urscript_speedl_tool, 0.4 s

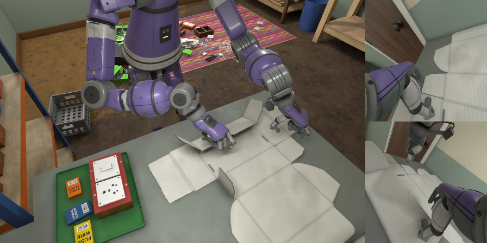R 105 645 472, 13 99 -9, 81 -16 -56, 29, tips 16 16 107, 16 78 107, 6 44 74, -10 40 66. L 339 626 501, -9 100 2, -93 -9 36, 29, tips 16 -17 107, 16 -77 107, 6 -44 74, -10 -41 66. Base. Camera 677, -2 74 67, 100 3 0

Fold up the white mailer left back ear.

speedl(in_tool([0.000, 0.000, 0.000, 0.00, 0.00, 0.00]), a=5) # right
rq_move(173) # right
set_thumb([0.000, 0.000, 0.000]) # right
set_index([0.000, 0.000, 0.000]) # right
set_middle([0.000, 0.000, 0.000]) # right
set_ring([0.000, 0.000, 0.000]) # right
speedl(in_tool([-0.033, -0.065, 0.090, 0.00, 0.07, -1.00]), a=5) # left
rq_move(179) # left
set_thumb([0.000, 0.000, 0.000]) # left
set_index([0.000, 0.000, 0.000]) # left
set_middle([0.000, 0.000, 0.000]) # left
set_ring([0.000, 0.000, 0.000]) # left
set_base([0.000, 0.000, 0.000])
